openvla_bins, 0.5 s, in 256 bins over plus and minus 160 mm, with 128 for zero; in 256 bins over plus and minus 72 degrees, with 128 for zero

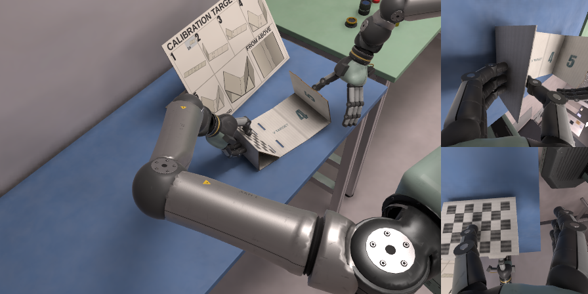R 315 -117 1269, -35 78 52, 58 62 -53, 126, tips 0 -77 145, 23 74 147, 0 74 147, -23 74 146. L 60 -23 1242, 54 20 82, 61 -76 -22, 25, tips 0 23 145, 23 -20 147, 0 -20 147, -23 -20 147. Base. Camera 1020, -6 -63 -78

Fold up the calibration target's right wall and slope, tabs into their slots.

130 128 131 128 128 128 255 128 129 128 128 128 128 128 128 128 128 128 128 128 128 128 128 128 128 21 128 126 127 128 129 127 128 128 128 128 128 127 128 128 128
